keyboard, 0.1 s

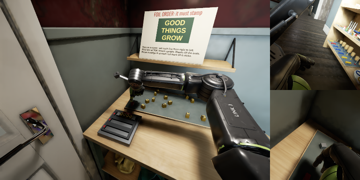R -14 378 539, -18 98 5, 29 1 96, 21, tips 15 22 124, 15 72 125, 6 44 74, -10 40 66, -22 39 59. L -306 896 -331, -18 56 -81, -96 7 26, 96, tips 15 12 123, 21 -106 124, 4 -106 125, -13 -107 122, -28 -104 102. Base. Head -26 31. Camera 1297, 0 51 86, 100 0 0

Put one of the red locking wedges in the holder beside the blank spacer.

R> f4 e1
